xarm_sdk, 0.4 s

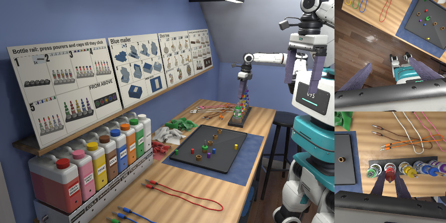R 191 -618 1063, 6 -6 -100, -70 -71 0, 30. L 331 173 1337, 0 0 -100, 0 -100 0, 128. Base. Camera 886 967 1548, -11 -93 -34, -99 12 0
right.set_servo_cartesian([190.9, -617.5, 1062.9, -179.9, -4.9, -44.4])
right.set_gripper_position(201)
left.set_servo_cartesian([330.6, 172.7, 1337.4, 179.9, 0.0, 0.1])
left.set_gripper_position(850)
base.move(0.0, 0.0, 0.0)

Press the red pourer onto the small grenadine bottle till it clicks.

right.set_servo_cartesian([190.5, -618.4, 1050.9, -179.9, -5.1, -44.4])
right.set_gripper_position(142)
base.move(-0.3, -0.1, 0.0)
